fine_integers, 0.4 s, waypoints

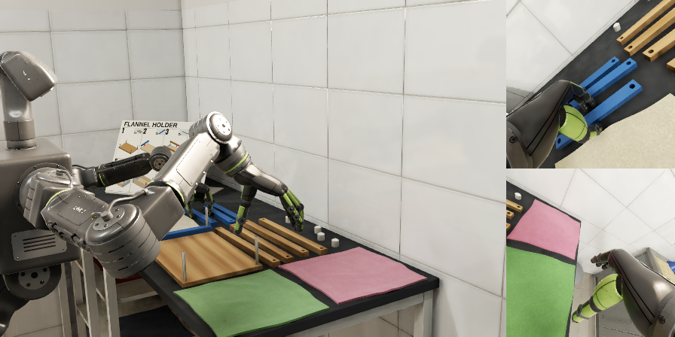R 409 -409 193, 0 0 -100, 94 -34 0, 96, tips 15 -12 123, 21 106 124, 4 106 125, -13 107 122, -28 104 102. L 570 298 16, 3 -4 -100, -100 8 -4, 33, tips 15 -22 124, 23 -70 125, 4 -69 125, -10 -42 59, -22 -41 54. Base. Camera -142 -1356 549, 47 86 -21, 87 -49 -3
40896,-40902,19310,-25717,-18045,25,9600,1498,-1196,12309,2110,10565,12424,397,10618,12530,-1252,10668,12163,-2813,10436,10223,56978,29827,1563,21306,-23062,821,3279,1548,-2153,12436,2260,-6967,12539,375,-6897,12527,-999,-4164,5944,-2206,-4053,5388,0,0,0

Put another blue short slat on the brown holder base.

40904,-40949,19285,-25668,-18023,7,9600,1493,-1193,12310,2112,10562,12425,393,10616,12531,-1256,10666,12164,-2816,10434,10224,56564,29643,1397,22164,-22309,90,3144,1448,-2344,12436,2379,-6952,12546,612,-7018,12530,-999,-4164,6339,-2174,-4001,5801,29,27,2
